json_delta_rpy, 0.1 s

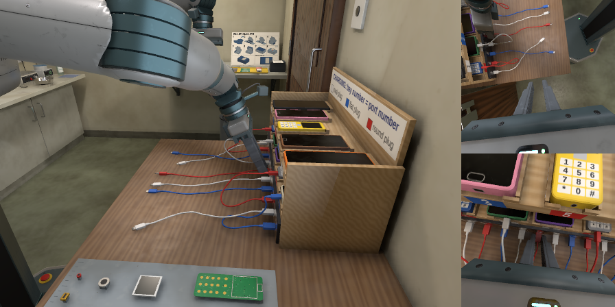R 733 -66 33, 42 -11 -90, -25 -97 0, 15. L 604 229 209, -5 -20 -98, -96 26 0, 24. Camera 524 -717 416, 16 88 -45, 98 -18 0

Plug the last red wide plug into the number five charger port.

{"right": {"position": {"x": 0.7, "y": -0.3, "z": 0.1}, "grip": 0.00}}
